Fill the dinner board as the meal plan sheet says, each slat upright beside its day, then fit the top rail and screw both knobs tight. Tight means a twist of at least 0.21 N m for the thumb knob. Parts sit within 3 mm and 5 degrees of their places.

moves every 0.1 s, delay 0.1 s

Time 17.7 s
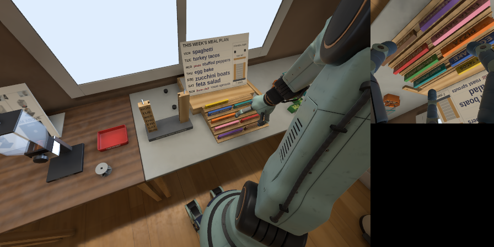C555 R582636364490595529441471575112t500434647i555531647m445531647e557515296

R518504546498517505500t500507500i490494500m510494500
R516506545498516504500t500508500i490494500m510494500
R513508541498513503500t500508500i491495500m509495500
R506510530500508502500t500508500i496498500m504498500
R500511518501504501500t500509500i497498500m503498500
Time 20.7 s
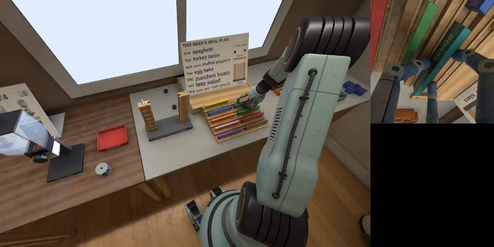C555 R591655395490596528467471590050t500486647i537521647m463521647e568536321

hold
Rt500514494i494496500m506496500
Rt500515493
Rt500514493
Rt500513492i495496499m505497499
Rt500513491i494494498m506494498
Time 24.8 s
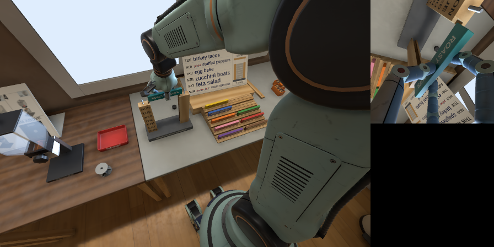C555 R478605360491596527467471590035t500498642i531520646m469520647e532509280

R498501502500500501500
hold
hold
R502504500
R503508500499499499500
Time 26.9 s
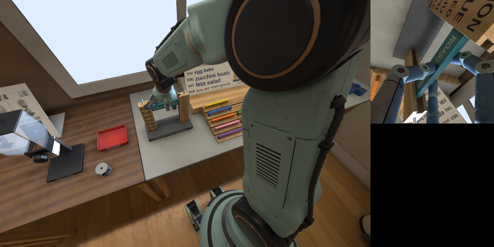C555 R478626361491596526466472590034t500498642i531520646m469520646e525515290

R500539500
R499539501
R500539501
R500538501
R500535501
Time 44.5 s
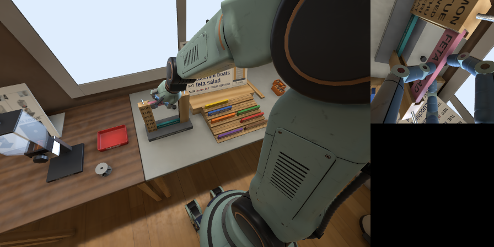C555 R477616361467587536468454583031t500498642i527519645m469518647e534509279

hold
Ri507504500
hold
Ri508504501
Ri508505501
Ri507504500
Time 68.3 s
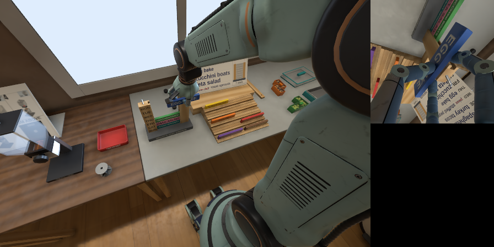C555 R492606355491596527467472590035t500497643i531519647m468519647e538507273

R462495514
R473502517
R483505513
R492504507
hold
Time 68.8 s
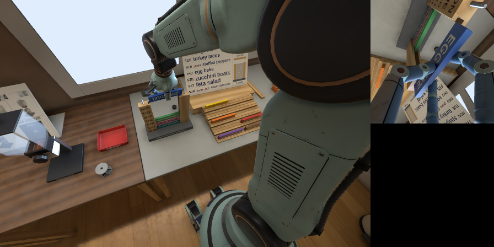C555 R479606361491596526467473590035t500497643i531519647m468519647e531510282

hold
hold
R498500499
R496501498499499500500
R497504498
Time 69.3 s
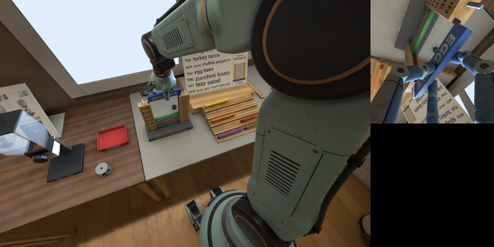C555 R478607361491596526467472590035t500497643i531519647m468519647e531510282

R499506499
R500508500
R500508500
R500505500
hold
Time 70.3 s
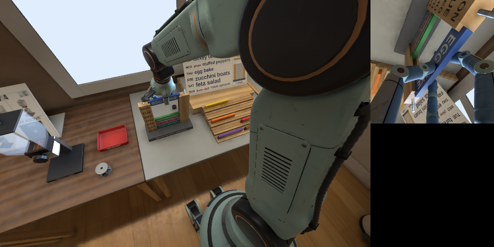C555 R478617361491596525466473590035t500497643i531519647m468519647e528512286

R499535500
R500534500
R500531500
R500527500
R500520500
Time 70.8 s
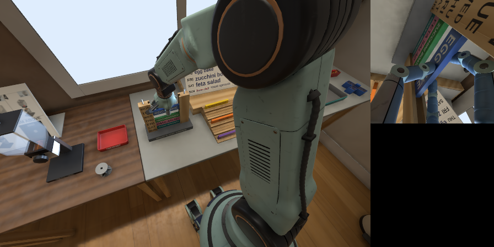C555 R478635361491596525466473590035t500497643i531519647m469519647e523517293

R500513500
R500506500
hold
hold
Rt500494500i508504500m492504500
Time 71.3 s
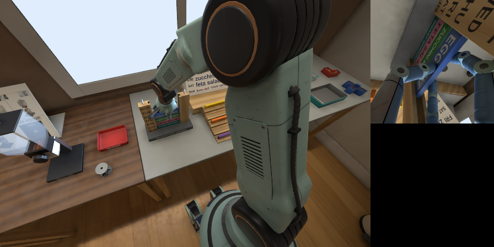C555 R478638361491596525466473590034t500497643i531519647m469519647e522518295

Rt500494499
Ri508504500m492504500
Rt500493501i505503500m495503500
Rt500495504i501500500m499500500
Ri499498499m502499500
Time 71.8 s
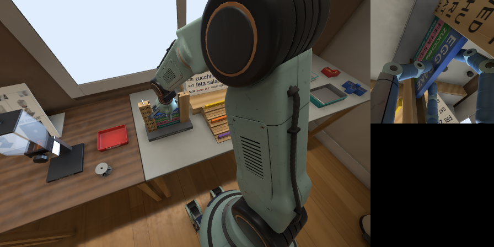C555 R478638361491596525466473590054t500487644i539523647m460523647e522518295

Rt500499503
Rm502499500
Rm501499500
hold
hold
R500489500
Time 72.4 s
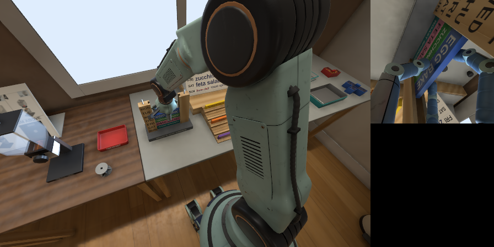C555 R478638361491596525466473590051t500487646i538522647m462522647e522518295

R501478496
R507478480
R515486465
R528496464
R539504474
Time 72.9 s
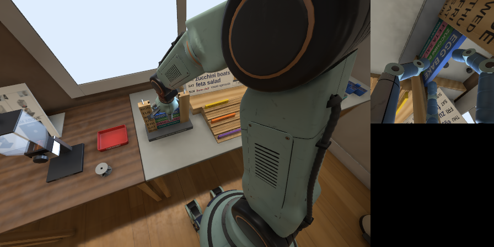C555 R482630351490596526466473590051t500487646i538522647m462522647e530511283

R547511486
R550515495498500499500
R552517499
R553517500499501499500
R553516499499501499500
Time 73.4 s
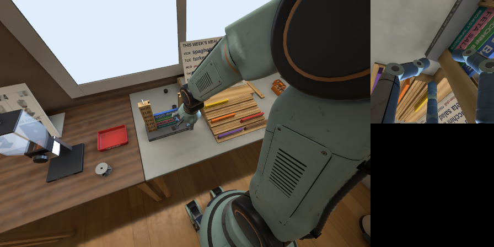C555 R511638345490597524467474591051t500487646i538522647m462522647e537509281

R553516499
R552517499499500498500
R553517499
R554517499499500499500
R554517499499500499500
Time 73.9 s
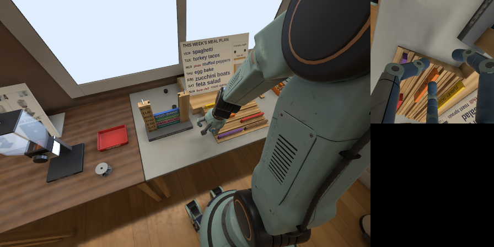C555 R540646345491597522467476591051t500487646i538522647m462522647e542510287

R551518499499500498500
R546516499499500498500
R536513499499500499500
R525509499
R513504500
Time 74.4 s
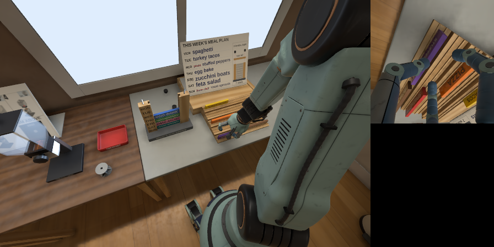C555 R560653344492598521466478592051t500487646i538522647m462522647e550514296

hold
hold
hold
R501507504
R502514508
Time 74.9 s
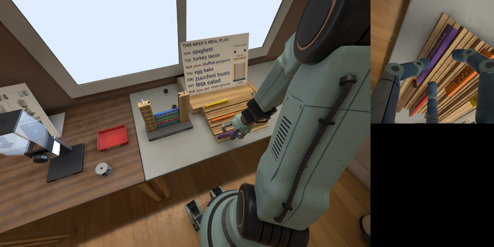C555 R562655345492598521466478592051t500487646i538522647m462522647e551515298

R502518509
R501518507
R501516503
R500512501
R500507500
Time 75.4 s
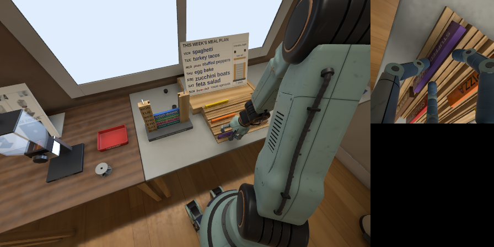C555 R563663347492598520466478592051t500487646i538522647m462522647e553521308

hold
hold
hold
Rt500514494i493496500m507496500
Rt500514493
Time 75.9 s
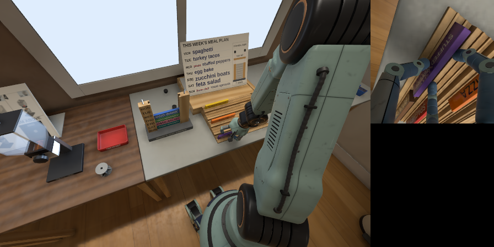C555 R563664347493598521466478592046t500490645i536521647m464521647e553522308

Rt500513493
Rt500512494i495496500m504497500
Rt500511494i494494499m505494499
Ri494491499m506491498
Ri494488498m506489498
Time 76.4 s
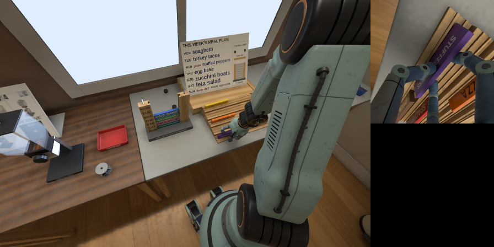C555 R563664347493598520466478592036t500498642i532521647m468521647e553522308

Ri494487497m506487497
hold
hold
R500488501
R499475501
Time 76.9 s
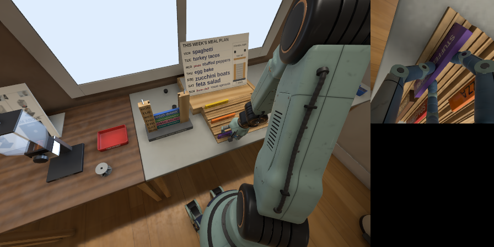C555 R563661348492598521466478592035t500497643i531519647m468519647e553520306

R494462500
R487456500
R474458501
R461465502
R455469504499500500500
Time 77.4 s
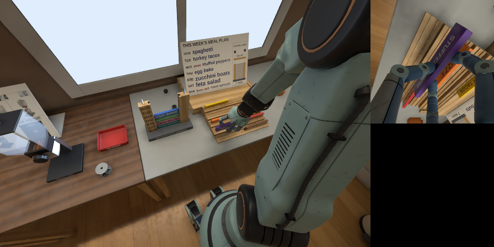C555 R550640348493598521466478592035t500497643i531519647m468519647e545510286

R453471504
R452472504
R451472503
R451471504
R451472504
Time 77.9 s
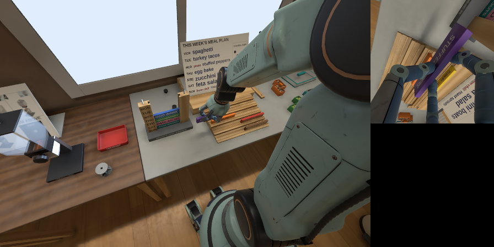C555 R527626350494598520466479592035t500497643i531519647m468519647e541507274

R451472504
R451472504
R451472503499500501500
R451472503
R452474506
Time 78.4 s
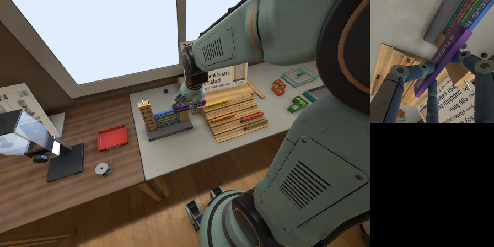C555 R498609352494598520466479592035t500497643i531519647m469519647e539506273

R454478509
R458487515
R465495519
R475502518
R483505513
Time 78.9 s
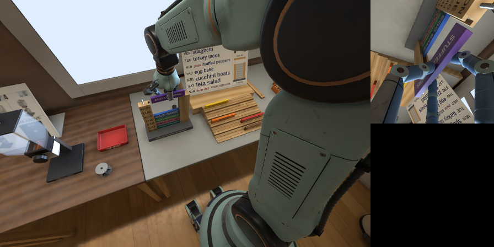C555 R480605360494598519466480592035t500497643i531519647m469519647e531510282

R492504506
hold
R501500500
hold
hold
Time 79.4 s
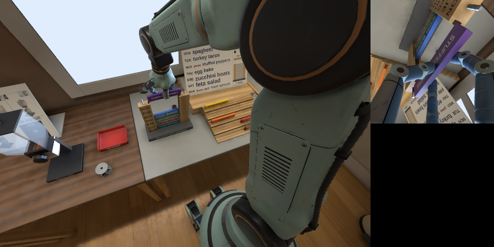C555 R478606361493598520466479592035t500497643i531519647m469519647e530511284

hold
R498502499501500500500
R496504499503500500500
R497506499
R499507499
R500508500
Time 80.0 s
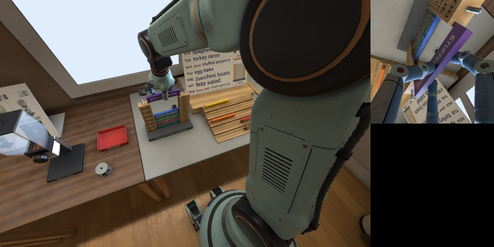C555 R477608361493597522466477591035t500497643i531519647m469519647e529511284

R500507500
R500504500
hold
R500500500
hold
R500502500
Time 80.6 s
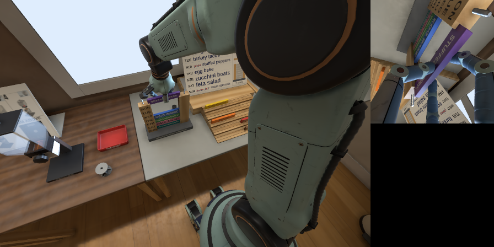C555 R477610361493597522466477591035t500497643i531519647m469519647e529512285

R500509500
R500519500
R500528500
R499532501
R500530500
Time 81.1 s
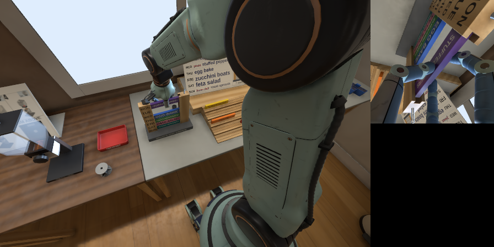C555 R477621361493597522466477591034t500496643i531519647m469519647e526514289

R500527500
R500520500
R500513500
R500506500
hold
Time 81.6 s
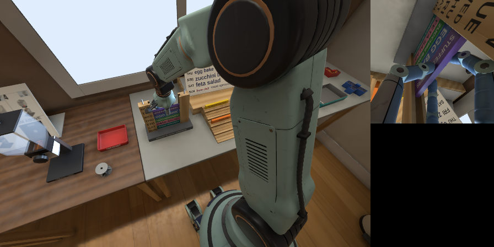C555 R477631361493597522466477591034t500496643i530519647m469519647e523516293

hold
Rt500493500i507504500m493504500
Rt500494499i508504500m492504500
Rt500494499i508505500m492505500
Rt500496501i505503500m495503500
R500500500t500497503i501500500m499500500
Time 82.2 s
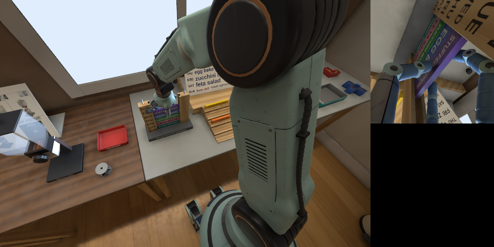C555 R477631361493597522466477591052t500489642i538523647m461523647e523516293

Rt500499503i499498500m502499500
Ri497496500
Rt500501501m502499500
Rt500500501i499499500
Rt500499501i501501500
hold
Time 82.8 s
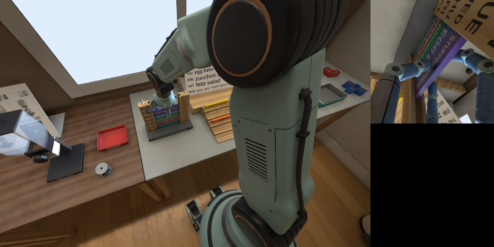C555 R477631361493597522466477591048t500488646i536520647m463522647e523517293

hold
R500489500
R501479496t500499501
R507478481
R514485468
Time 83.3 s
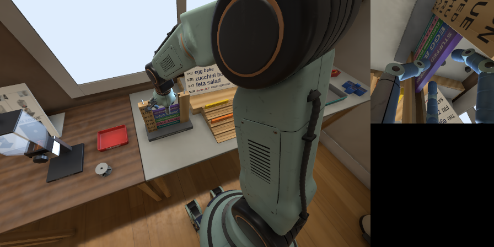C555 R478625359493597522466477591050t500487647i537521647m463522647e527513287

R526494471
R538503483
R545509500
R547512513
R548513518
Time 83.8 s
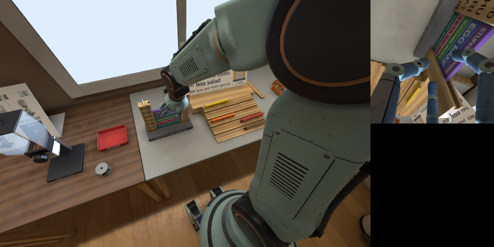C555 R496625351493597522466477591050t500487647i537521647m463522647e535509280

R549514519
R548514519
R548514520
R545513523501501499500
R543513527502501500500
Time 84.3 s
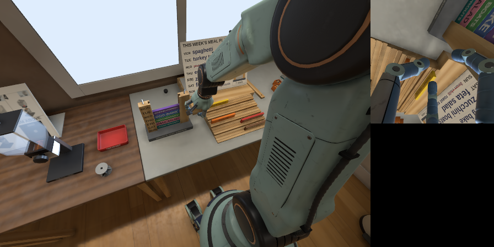C555 R522633362492597522466477591050t500487647i537521647m463522647e538511288

R539513533503500501500
R536512536504500501500
R532511537505500501500
R528510535505500501500
R521508528
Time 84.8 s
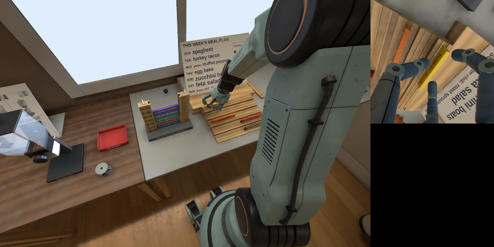C555 R541639380490596528467471590050t500487647i537521647m463522647e544518303

R514506519502500500500
R507503510502500500500
hold
hold
hold
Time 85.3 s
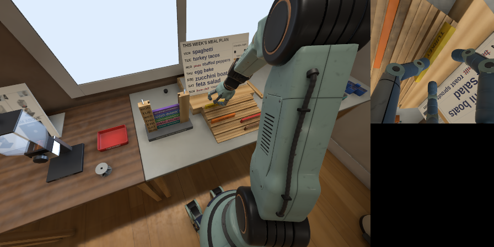C555 R547641387489595530467468589050t500487647i537521647m463522647e546521307

R501507504
R502514508
R502517508
R501518506
R501516503
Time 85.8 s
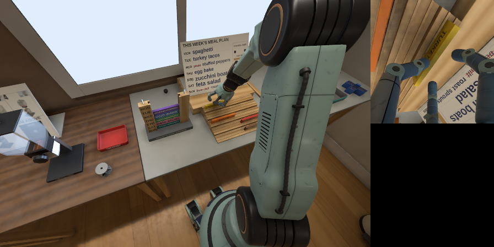C555 R547647390489595530467468589050t500487647i537521647m463522647e546525312

R500513501
R500507500
hold
R500500499
hold
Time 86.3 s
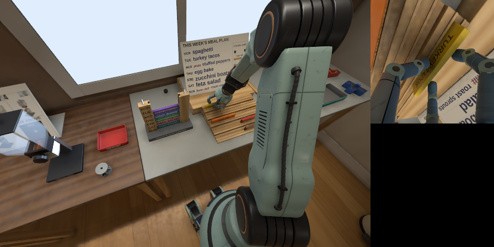C555 R547651390489595530467468589050t500487647i537521647m463522647e546527315

R500500500t500511497i494497500m506496500
Rt500515492
Rt500515492
Rt500516489i496497499m504497499
Rt500515490i494493499m505494499
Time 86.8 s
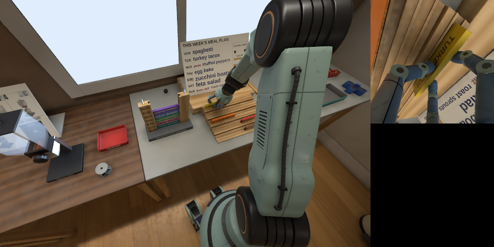C555 R547651390489595530467468589038t500497642i533521647m467521647e546527315

Rt500515489i494490498m506490498
Rt500514489i495488498m506487497
Ri494487498
hold
hold
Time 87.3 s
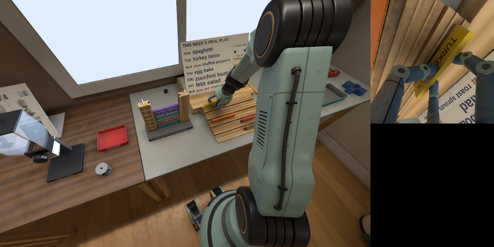C555 R547651390489595530467468589035t500500641i531522647m469521647e546527315

hold
R500490500
R499478500
R497466496
R494459490
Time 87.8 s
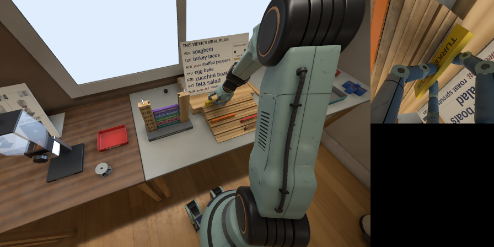C555 R547643390489595531467468589034t500500641i531521647m469521647e546522309

R485462479
R477471469
R473477464499500500500
R471480463
R468481465
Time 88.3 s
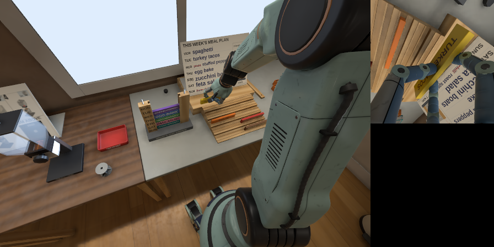C555 R535627374490595531467468589034t500500641i531521647m469521647e542511289

R465480468
R460479474
R457479479
R455479483
R455479486
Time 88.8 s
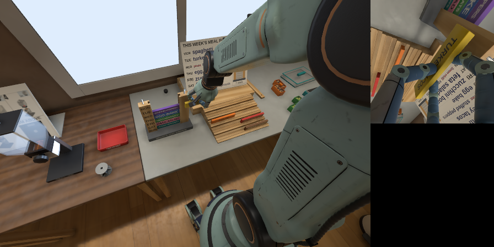C555 R514616360490595530467468589034t500500641i531521647m469521647e540506273

R454479487
R453479488499500501500
R454481492
R455484497
R461492507
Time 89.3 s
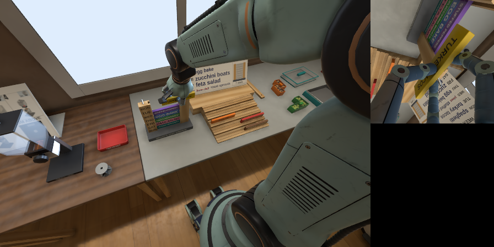C555 R489605355490595530468469589034t500500641i530521647m469521647e539506272

R467498515
R476503515
R485505510
R493504505
hold
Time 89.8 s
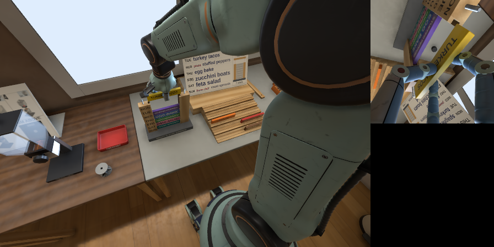C555 R478606361490595529467469589034t500500641i530521647m469521647e532509280

hold
hold
R499503499
R498506498501499500500
R499507498
R500506499
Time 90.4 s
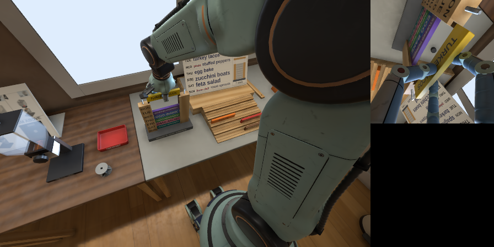C555 R477608360489595530467468589034t500500641i530521647m469521647e532510280

R500507500
R500508500
hold
hold
R499502500500500499500
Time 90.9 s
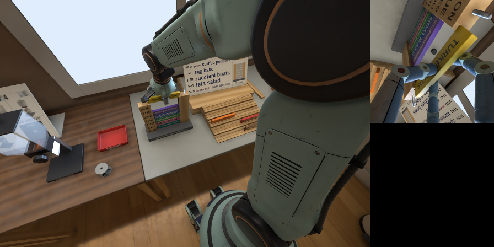C555 R477611360489595530467468589034t500500640i529522647m469521647e531510281

hold
hold
R499498501500500498500
R499497501500501497500
R499500501500501497500
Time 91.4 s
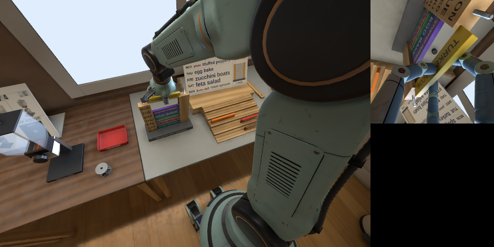C555 R477610360491595530467469589034t500499641i529521647m469521647e531510282

R500503500500500498500
R500505500501500498500
R499506500501500498500
hold
hold
